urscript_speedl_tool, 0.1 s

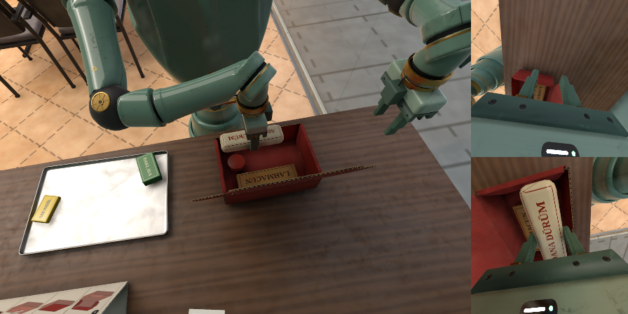R 16 544 375, 0 100 1, -18 -1 98, 52. L 308 441 340, 0 100 4, 17 4 -98, 43. Base. Camera 1482, -4 86 50, 100 5 0

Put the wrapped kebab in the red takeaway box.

speedl(in_tool([-0.141, -0.007, 0.028, 0.00, 0.00, 0.00]), a=5) # right
rq_move(144) # right
speedl(in_tool([0.000, 0.000, 0.000, 0.00, 0.00, 0.00]), a=5) # left
rq_move(155) # left
set_base([0.000, 0.000, 0.00])
